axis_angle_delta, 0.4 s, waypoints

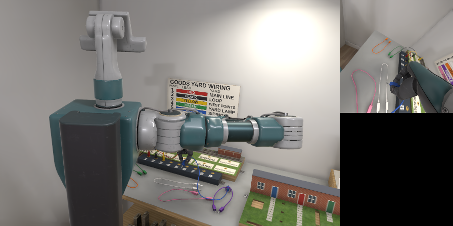R 413 -219 133, -2 1 -100, 62 79 -1, 2, tips 17 34 124, 16 56 126, 6 45 63, -10 43 56, -22 42 51. Camera -616 -199 675, 95 4 -30, 5 -100 2

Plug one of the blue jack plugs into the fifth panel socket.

position: 8.4 1.5 -0.2; rotation: -0.61 -0.79 0.00 24.7; gripper: 0.0; thumb: 0.2 1.9 -0.7; index: 0.3 -1.9 -0.8; middle: 0.0 0.0 0.0; ring: 0.0 0.0 0.0; little: 0.1 -0.1 0.1
